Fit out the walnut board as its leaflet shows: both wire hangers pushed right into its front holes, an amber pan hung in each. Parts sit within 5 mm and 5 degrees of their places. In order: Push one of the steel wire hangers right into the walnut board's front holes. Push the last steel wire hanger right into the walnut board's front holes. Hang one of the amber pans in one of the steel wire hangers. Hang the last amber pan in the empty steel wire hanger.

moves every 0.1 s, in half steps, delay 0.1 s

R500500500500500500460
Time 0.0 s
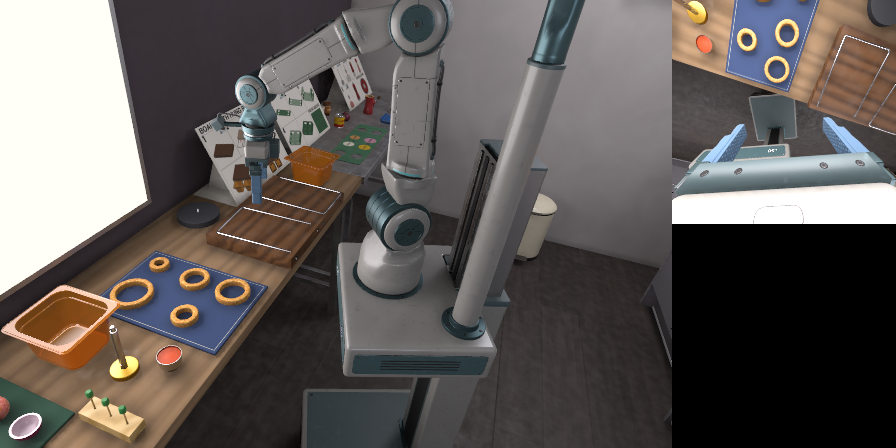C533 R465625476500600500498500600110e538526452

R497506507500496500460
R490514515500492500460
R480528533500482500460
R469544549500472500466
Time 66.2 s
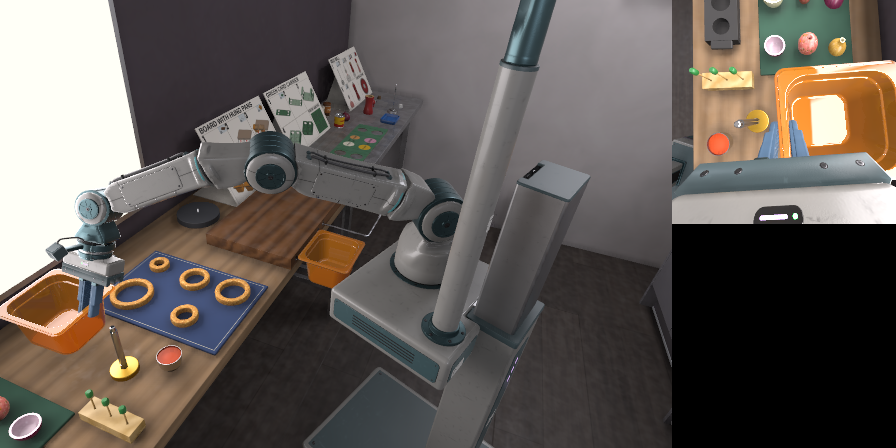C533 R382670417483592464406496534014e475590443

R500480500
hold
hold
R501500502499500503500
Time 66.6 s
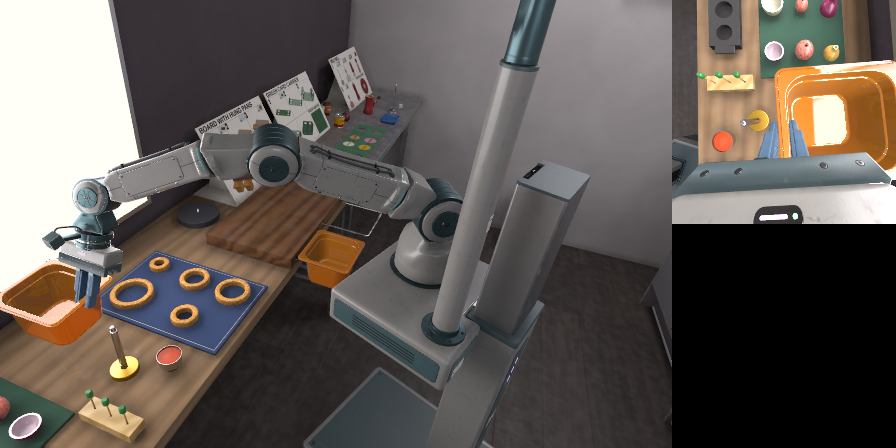C533 R382665417482592465406495534014e477587443

hold
hold
hold
hold
R508496509500504500500
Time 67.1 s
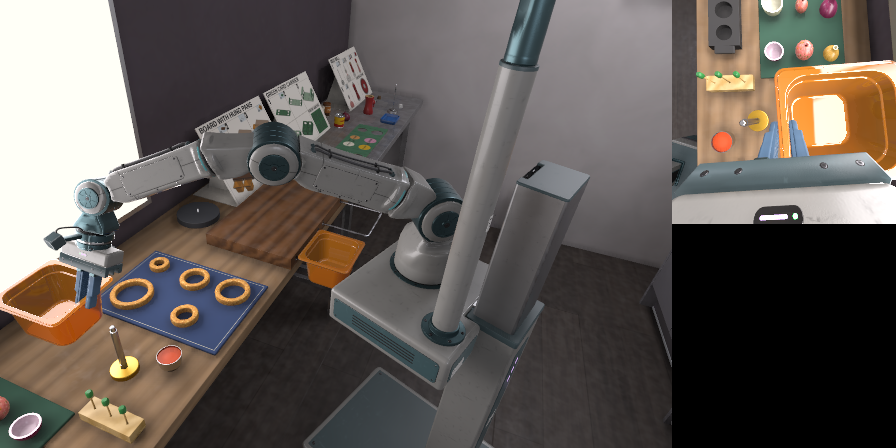C533 R382665417482592465406494534014e477587443

R521494520500508500500e514464496
R540490539501514502500
R558486554501518502500
R575482567501522502500
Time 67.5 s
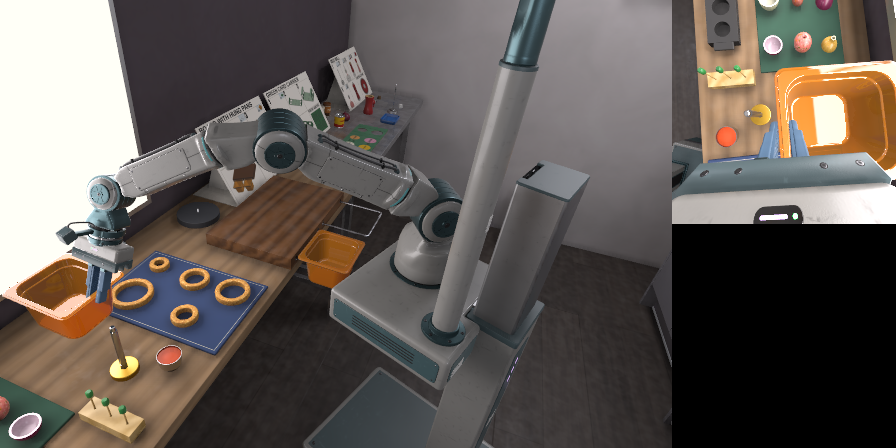C533 R386665421480592466408494538014e480580443

R584480573500526500500
R587486576500528500500
R587492576500528500500
R588496580502528499500e554438524
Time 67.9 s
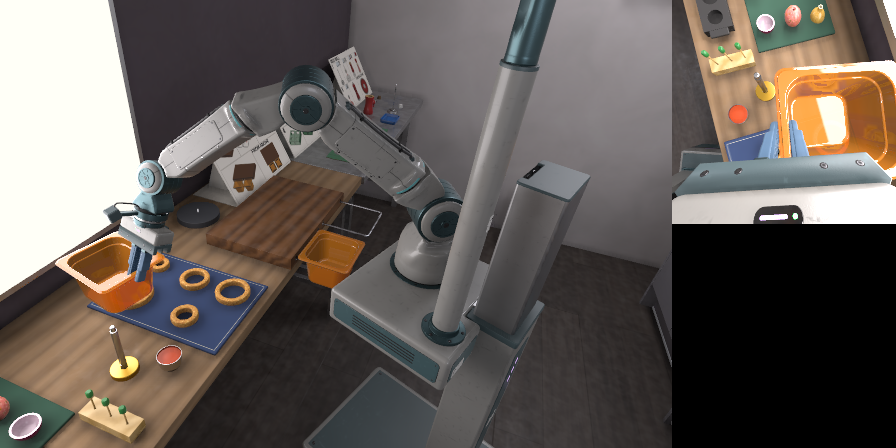C533 R404661437473592471418494556014e491561449

R589496582500528500500e554444524
R589498582500528500500
R589502582500528500500
R587502583502528499500
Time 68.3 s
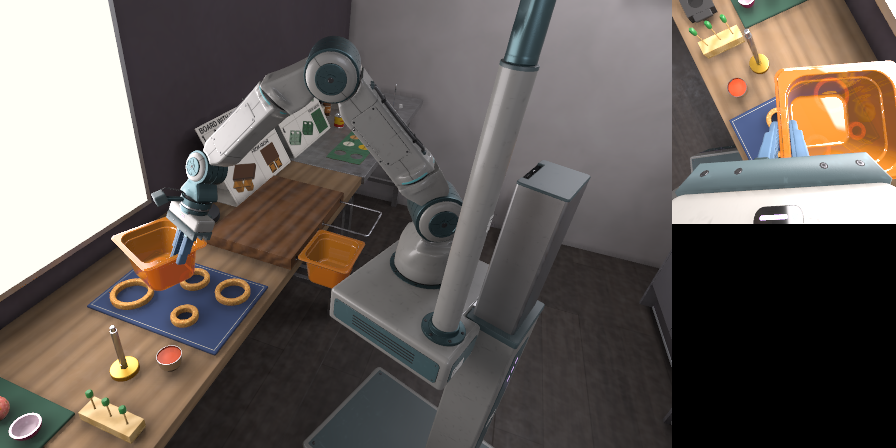C533 R419661452468592475429494570014e502549455

R587500583502528499500
R589498582500528500500
R591498581500528500500
R590498579500528500500e550472526
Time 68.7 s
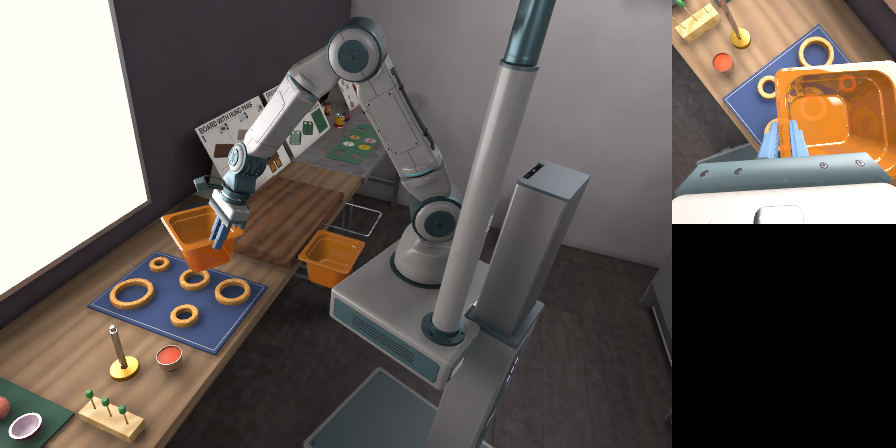C533 R437661468464592483444494583014e513541462

R587498579500528500500
R587498579502528499500
R588496580502528499500
R586498581500528500500
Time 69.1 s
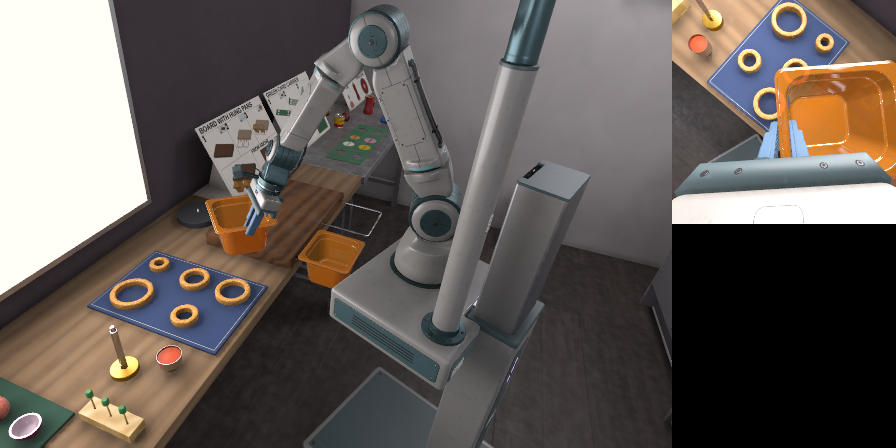C533 R457661486461592491464494593014e523536468

R585500580500528500500
R586502581502528499500
R588498580503528501500
R591498581502528499500
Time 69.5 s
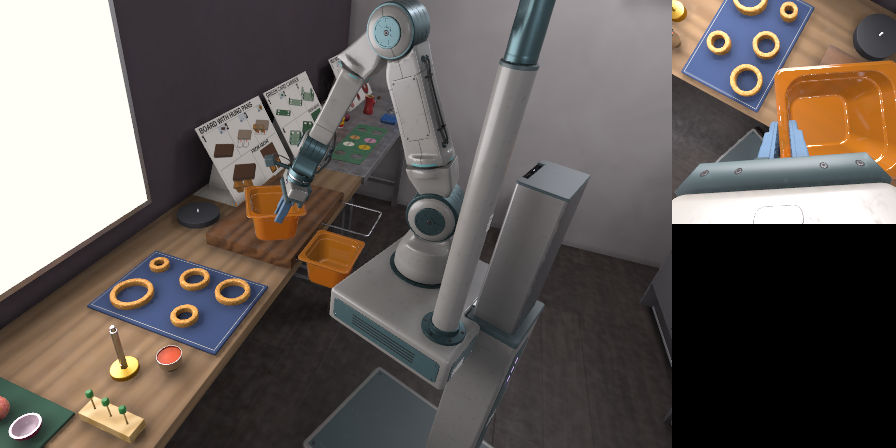C533 R475661503460592499483494598014e533533474

R590498584500528500500e529494513
R589500582500528500500
R590500579502528499500
R591502581502530499500
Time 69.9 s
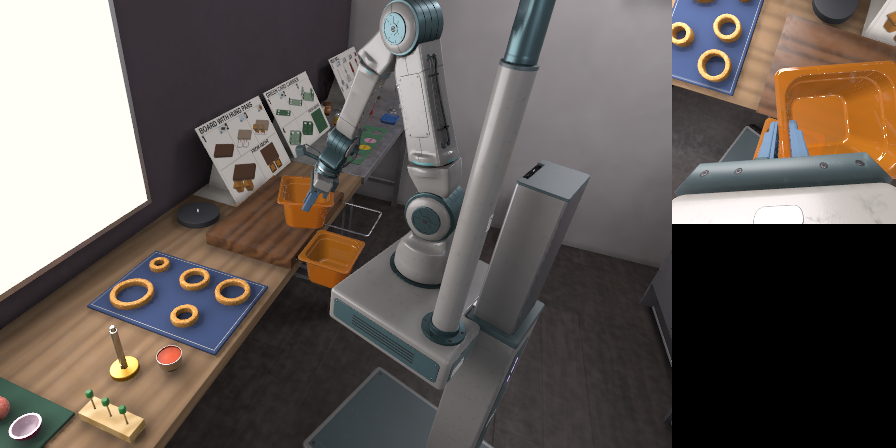C533 R493661519460592506503495600014e539532478

R589506582502530499500
R587514579502528499500
R586518574502526499500
R581520568503526501500
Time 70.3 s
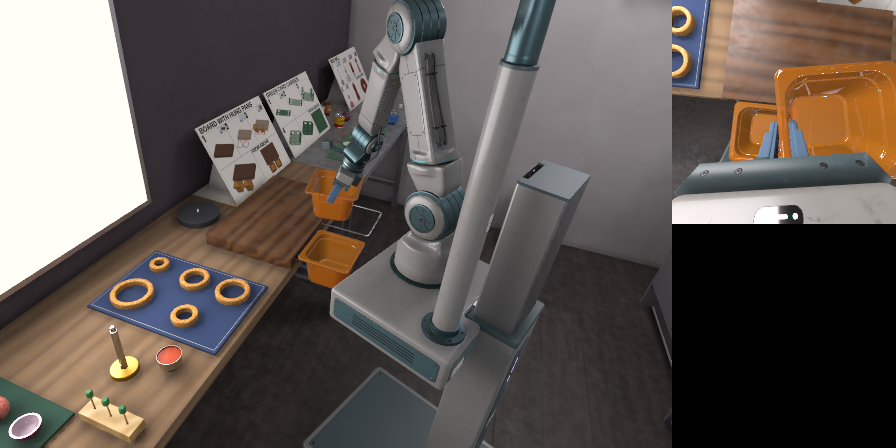C533 R508662533463592513520494598014e542532484

R572518562503522501500
R551514546502516499500
R534510533502512499500
R516504519
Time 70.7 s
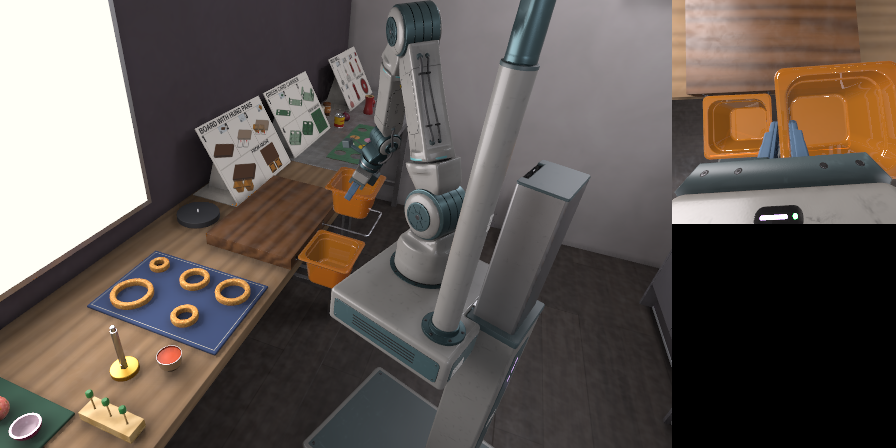C533 R523667546465592519536494593014e543535493

hold
R501498502
hold
hold
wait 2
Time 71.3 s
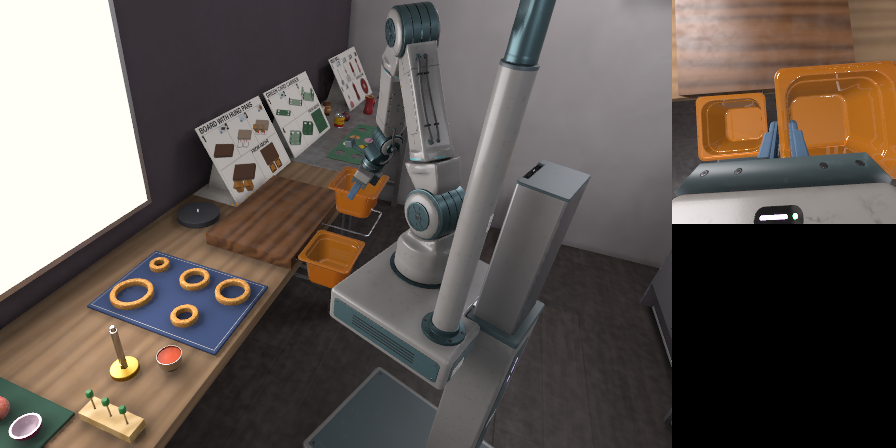C533 R525667548465592520538494592014e543536495

hold
R502510499501500497500
R501526497
R501548497499500498500
R503564498
R503580498e452556568
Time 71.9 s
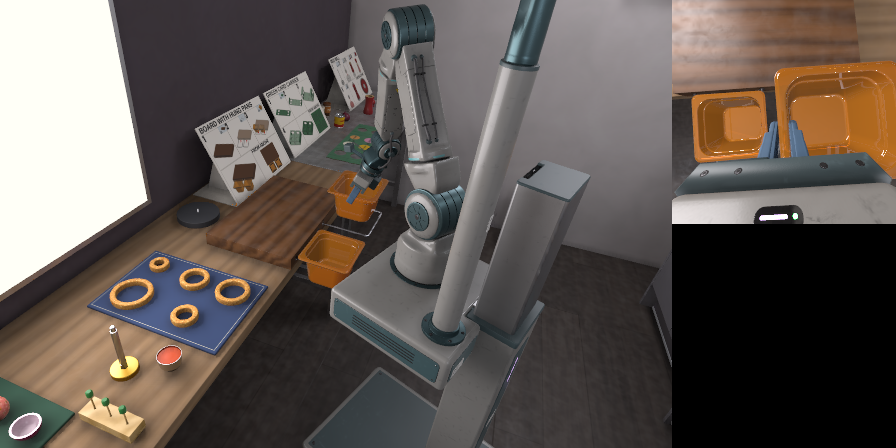C533 R525671548466592520538494592014e541539499

R502590499
R500590500
R503582501
R502564503e450568541
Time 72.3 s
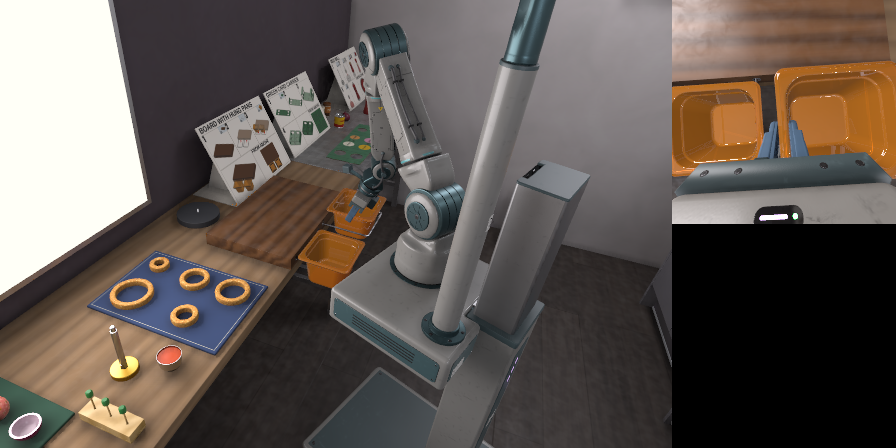C533 R525690547466592519538494593014e530552513

R499548503e451556523
R497530502e456540508
R497520502500500500500e467530503
Re484520505
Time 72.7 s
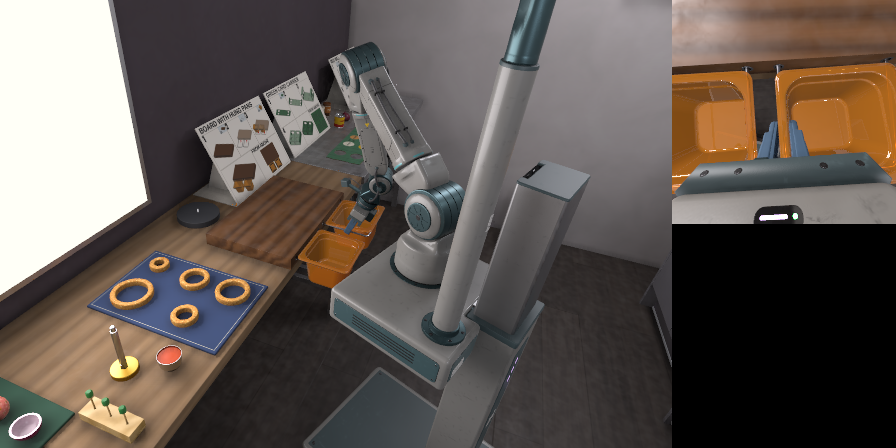C533 R525700548467592520537493593014e520563519

hold
hold
R497508502
R495504503
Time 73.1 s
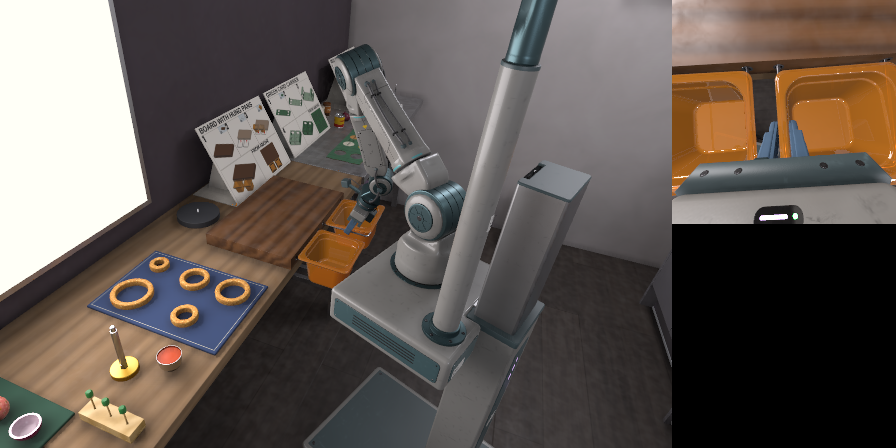C533 R525700548466592521537493592014e519564518

R495498503
R497490502498500501500
R497488502502500503500
R497496502504500507500
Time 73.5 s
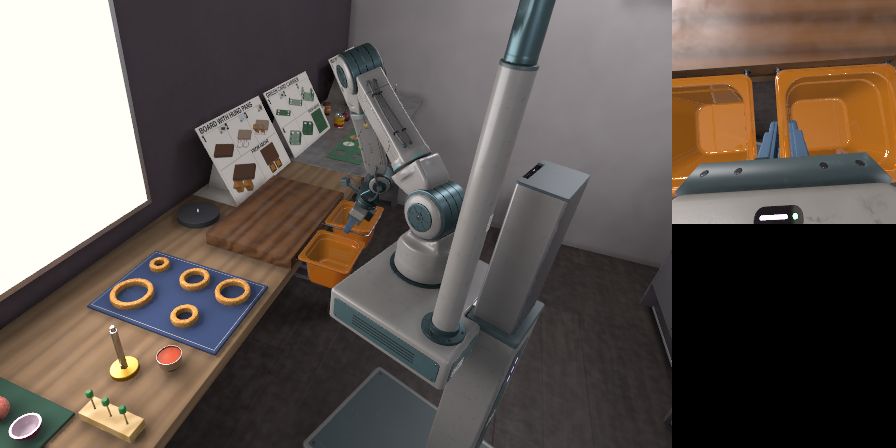C533 R524699549465592519538495593014e520563518

R498508501505500509500e490520511
R497514499505500509500e482528513
R499514498504500507500e477530509
R500510500e479524503
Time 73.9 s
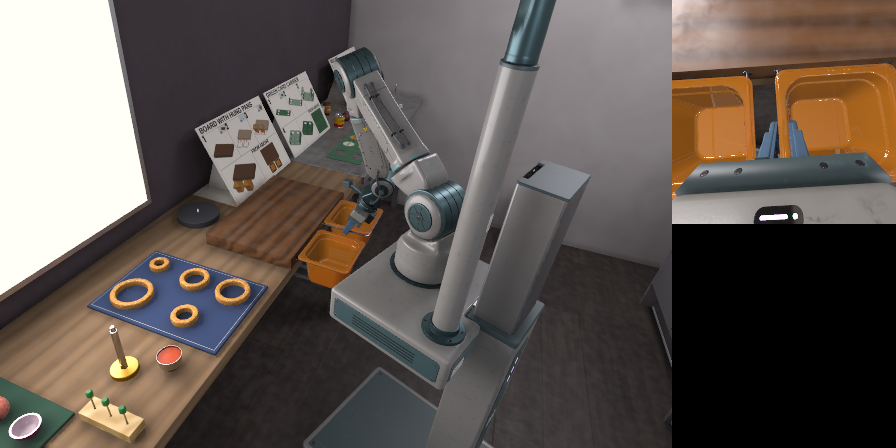C533 R524701549460589522538494592014e518566520

Re488514500
R500502500
hold
hold
R500502500500500500518
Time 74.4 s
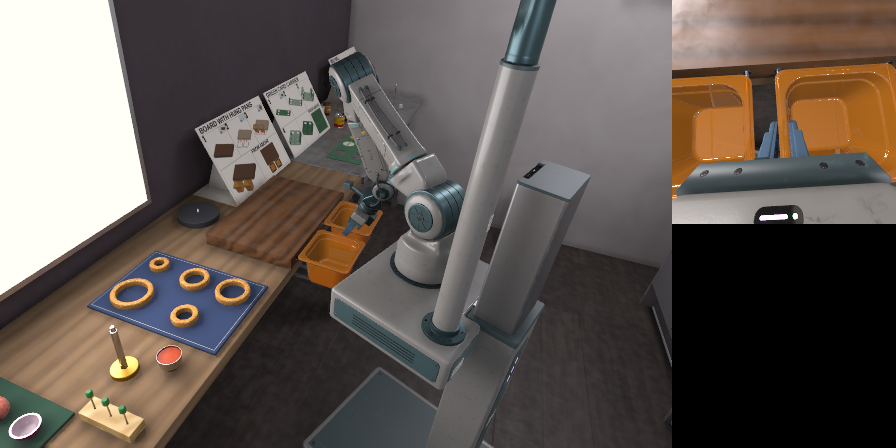C533 R524702549459588522538494592014e516569520

hold
hold
hold
R503492498e495494491
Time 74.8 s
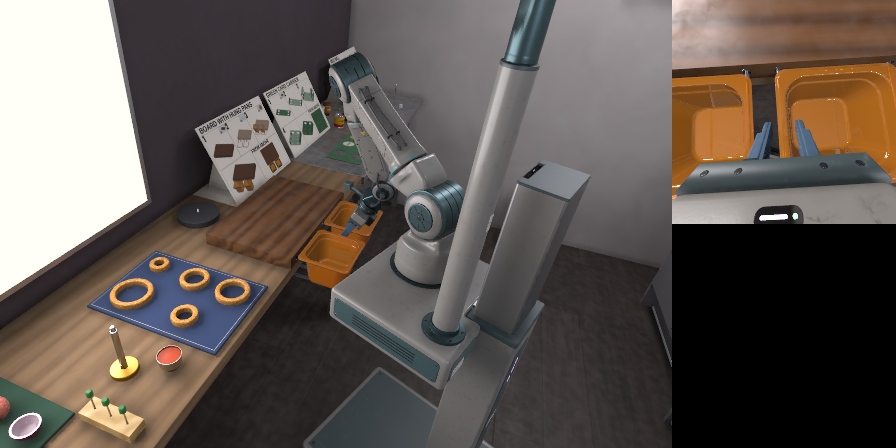C533 R524702549459588522538494592032e516570521

R510478494e489488481
R519454489498500501500e499466471
R528432485497500499500
R535412484496498500528
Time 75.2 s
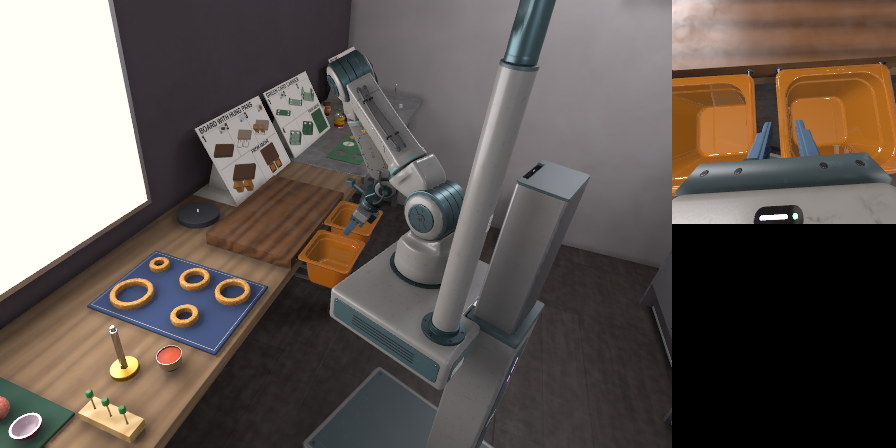C533 R525698548459589522538495592032e515567517

R538396482494498501500
R535398484495498503500
R530414487495498503500
R520444490
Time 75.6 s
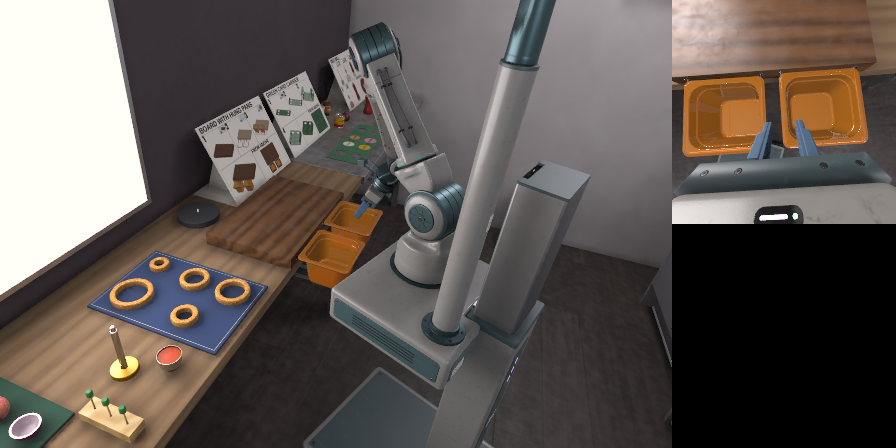C533 R533678544458589519537498593032e527548506

R510472497496500500500
R502492499
hold
R500500500
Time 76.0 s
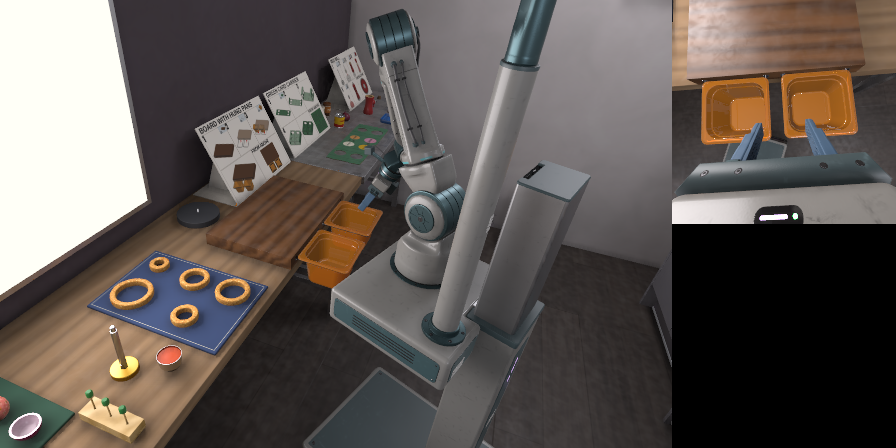C533 R535671543457589517537500593060e533542500

hold
hold
hold
hold
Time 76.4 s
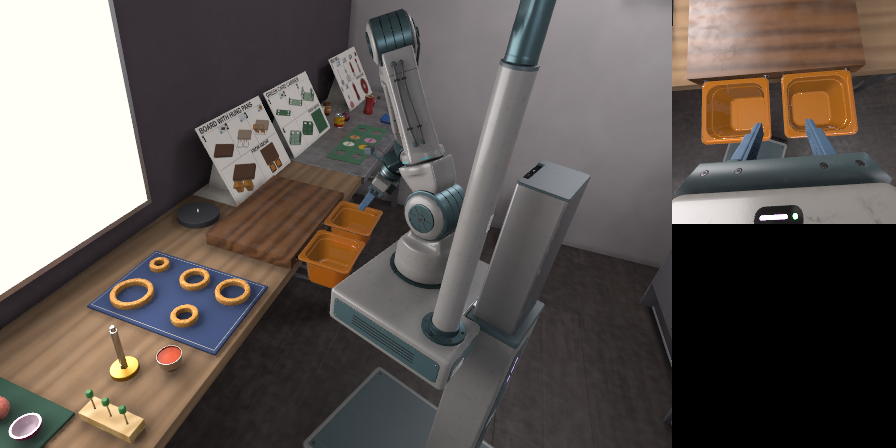C533 R535671543457589516536500593060e533542500

hold
hold
hold
hold
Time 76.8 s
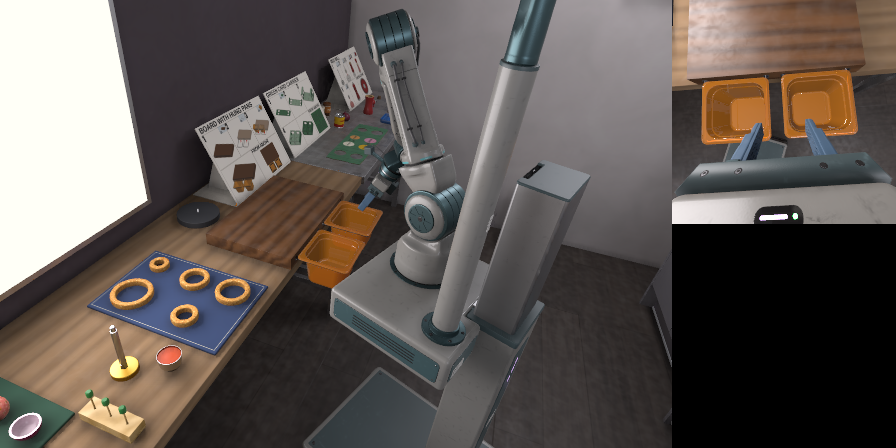C533 R535671543457589516536500593060e533542500

done
